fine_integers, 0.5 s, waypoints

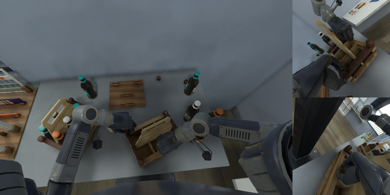R 210 -105 87, 9 5 -99, -36 93 1, 0, tips 15 37 124, 16 58 125, 6 44 74, -9 40 67, -21 39 59. L 307 67 109, 0 -1 -100, -8 100 -1, 18, tips 17 -29 124, 25 -63 125, 6 -62 125, -10 -43 56, -22 -41 51. Base. Head -6 60. Camera 97 -7 774, 49 -5 -87, -10 -99 0
21049,-10462,8672,-5597,29889,452,0,1505,3667,12424,1582,5773,12538,641,4365,7444,-947,4016,6653,-2115,3903,5938,30740,6662,10948,-1264,31390,-104,1802,1675,-2925,12394,2452,-6289,12536,647,-6165,12506,-998,-4294,5558,-2175,-4148,5084,0,0,0,-1003,10496

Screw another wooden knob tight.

21076,-10789,7764,-5532,29896,287,342,1604,3413,12528,1494,6192,12612,636,4365,7348,-956,4037,6562,-2104,3905,5921,30792,6644,11017,442,31404,-64,372,1562,-6127,11093,2122,-4485,11924,508,-4835,11813,-1016,-4279,5555,-2135,-4148,5091,14,-3,0,-1016,10489
